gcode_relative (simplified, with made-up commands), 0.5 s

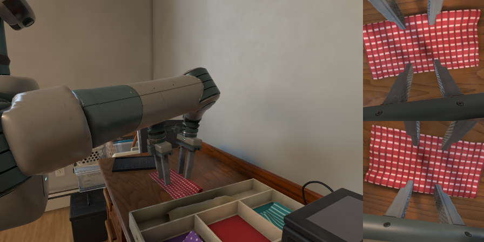R 623 136 33, -14 -1 -99, -1 100 0, 46. L 526 135 32, 16 0 -99, 1 -100 0, 46. Base. Camera 158 -584 423, 52 84 -18, 85 -52 2

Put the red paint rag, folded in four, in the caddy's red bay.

T1 G91 G1 X-0.9 Y-0.3 Z-13.8
T2 G91 G1 X-0.2 Y0.8 Z-12.9
